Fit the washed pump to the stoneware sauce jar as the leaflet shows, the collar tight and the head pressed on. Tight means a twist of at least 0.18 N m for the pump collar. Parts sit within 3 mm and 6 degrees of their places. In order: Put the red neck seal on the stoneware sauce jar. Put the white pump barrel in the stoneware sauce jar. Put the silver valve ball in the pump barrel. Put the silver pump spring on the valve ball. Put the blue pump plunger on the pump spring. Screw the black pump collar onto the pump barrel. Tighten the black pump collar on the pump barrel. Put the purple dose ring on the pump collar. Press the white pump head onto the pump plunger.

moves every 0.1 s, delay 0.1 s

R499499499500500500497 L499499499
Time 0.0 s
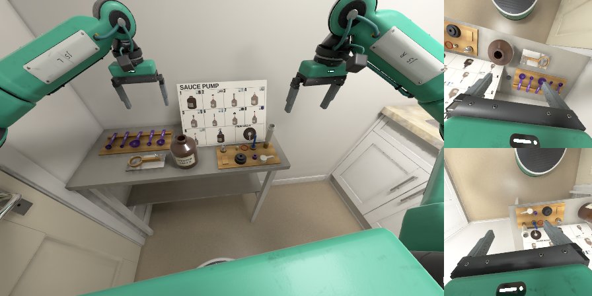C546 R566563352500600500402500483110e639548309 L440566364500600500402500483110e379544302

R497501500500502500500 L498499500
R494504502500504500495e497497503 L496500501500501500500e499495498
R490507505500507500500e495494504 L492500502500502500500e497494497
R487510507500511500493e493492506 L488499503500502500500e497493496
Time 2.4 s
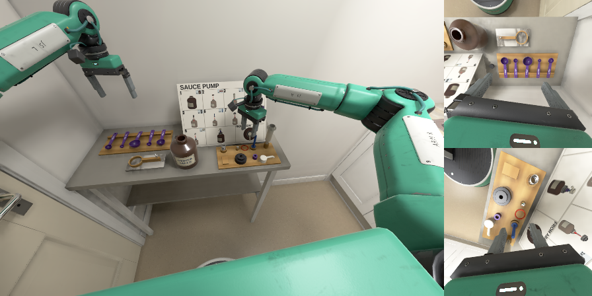C546 R532610379501600499440501580051e612553332 L406567382500600500400500507110e375537297

R499512502500503501500 L495499501
R499504500
hold
hold
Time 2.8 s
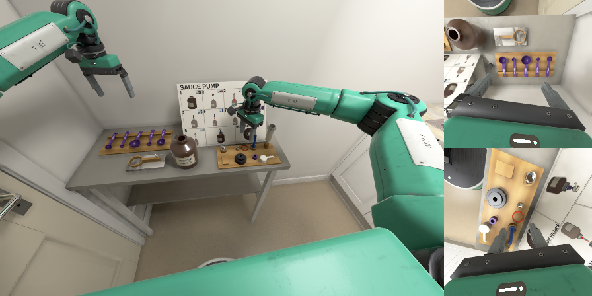C546 R531615380500600499443500582051e611556333 L405567382500600500400500509110e375537297

hold
hold
hold
R501498498 L501498498
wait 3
R500503499
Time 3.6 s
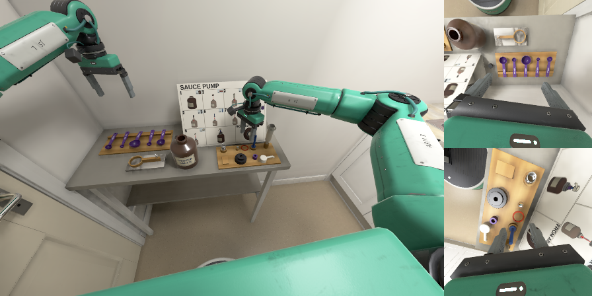C546 R531614380500600499443500582051e612556332 L405567382500600500400500509110e375536297

R499508499
R500514498
R500518498501500500500
R500521499
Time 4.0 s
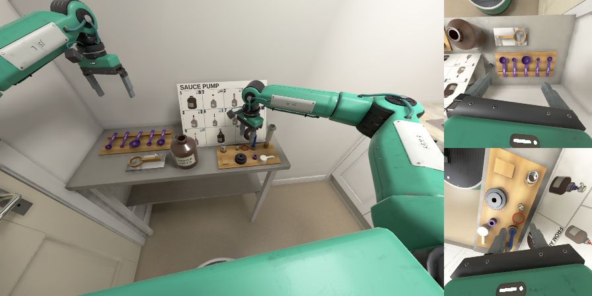C546 R531619380500600499443500582051e611558333 L405567382500600500400500509110e375536297

R500523499
R500523499e496509502
R500519499e496506502
R500515498
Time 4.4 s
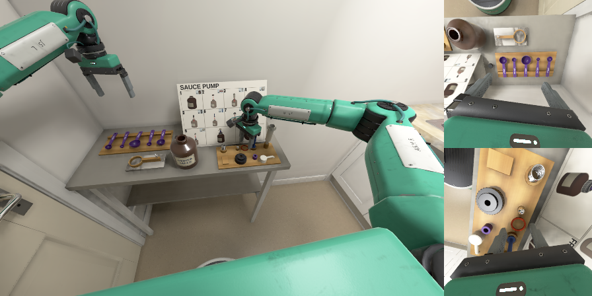C546 R531629380500600500443500582051e611562333 L405567382500600500400500509110e375537297

R500510498 L500499498
R499504499
hold
R500499499
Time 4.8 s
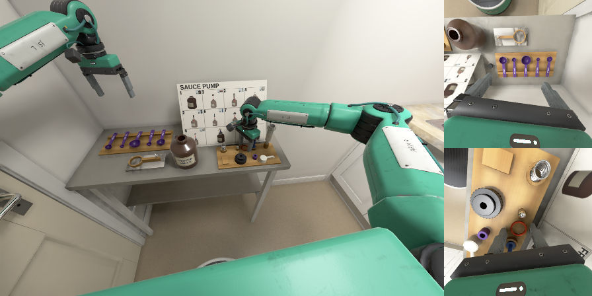C546 R531633379500600500443500582051e611563333 L405567382500600500400500509110e375536297

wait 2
R500500499
R500501499
R500501500
R499501500
hold
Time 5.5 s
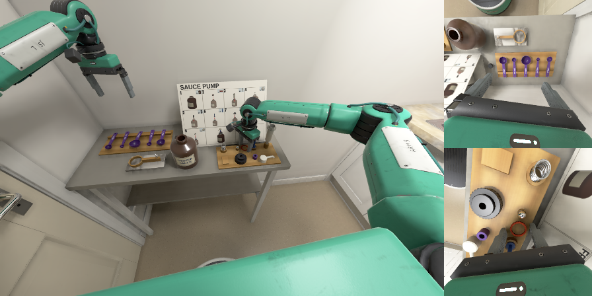C546 R531634380500600500443500582051e610564333 L405567382500600500400500509110e375536297

R500500499
R501500499
R500501499
hold
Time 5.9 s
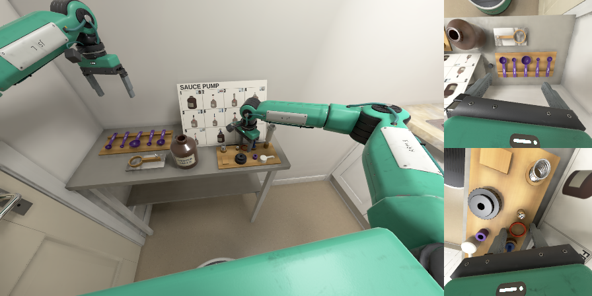C546 R531634380500600500443500582051e610564333 L405567382500600500400500509110e375536297

R499500499
R500500499
R500501499
R501501499
R500499499
hold
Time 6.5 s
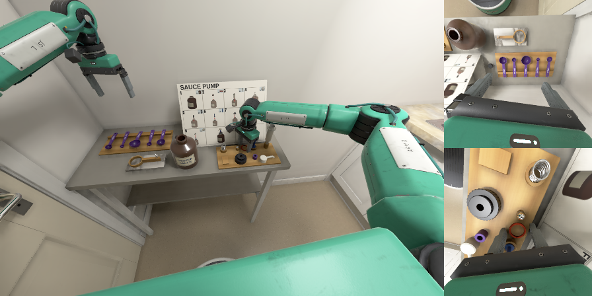C546 R530635380500600500443500582051e610564333 L405567382500600500400500509110e375536297

hold
R501499499
hold
hold
hold
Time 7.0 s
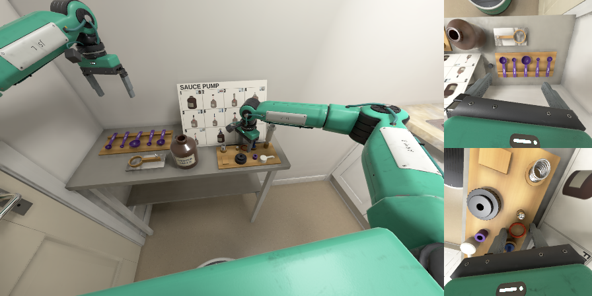C546 R530635380500600500443500582051e610564333 L405567382500600500400500509110e375536297

R500498499
hold
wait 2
R500499499500500499497
hold
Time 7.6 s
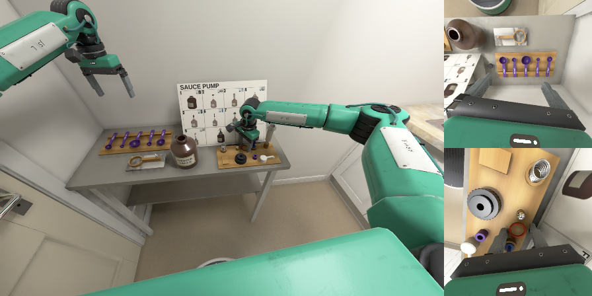C546 R530635380500600500443500582051e610564333 L405567382500600500400500509110e375536297

R500499499500500500497
hold
R501499498500500500497
hold
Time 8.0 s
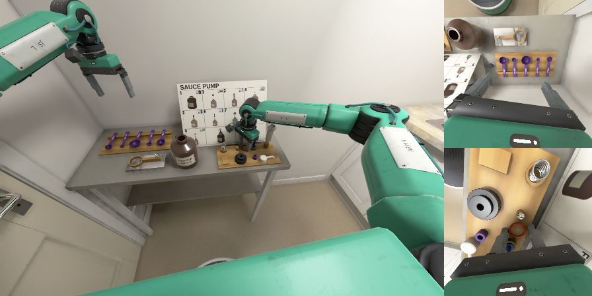C546 R530635380501600500443500582042e610564333 L405567382500600500400500509110e375536297

R500499499501500500497
hold
R500499499500500500497
hold
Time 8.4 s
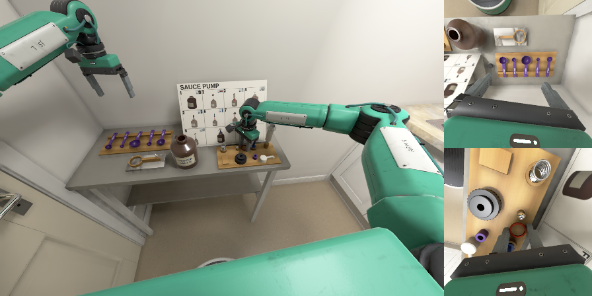C546 R530635380501600501443500582037e610564333 L405567382500600500400500509110e375536297

hold
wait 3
R500492499
R500484499
R499476499
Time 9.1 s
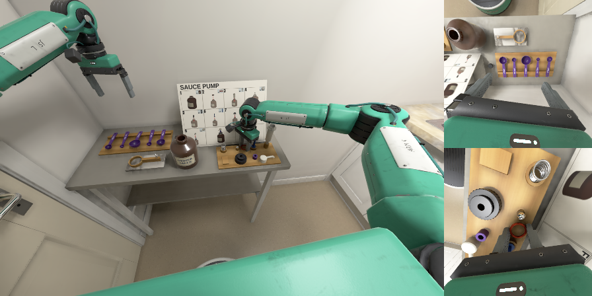C546 R530634380501600500443500582037e610564333 L405567382500600500400500509110e375536297

R497470499
R490468497
R482469494
R475469491
